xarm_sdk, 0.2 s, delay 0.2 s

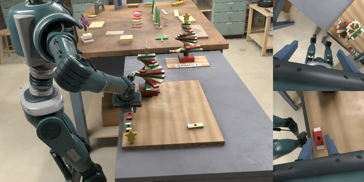R 266 -281 58, 25 52 -82, 89 -45 -1, 36. L 401 112 430, 0 0 -100, 0 -100 0, 110. Base. Camera -139 -1273 708, 36 81 -47, 90 -44 -7
right.set_servo_cartesian([265.8, -280.5, 58.1, -179.4, -35.0, 62.7])
right.set_gripper_position(277)
left.set_servo_cartesian([401.3, 111.6, 430.5, 180.0, 0.0, 0.1])
left.set_gripper_position(850)
base.move(0.0, 0.0, 0.0)

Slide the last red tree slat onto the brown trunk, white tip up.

right.set_servo_cartesian([265.6, -280.0, 37.6, -179.3, -35.0, 62.7])
right.set_gripper_position(122)
left.set_servo_cartesian([401.5, 111.6, 430.4, 180.0, 0.0, 0.1])
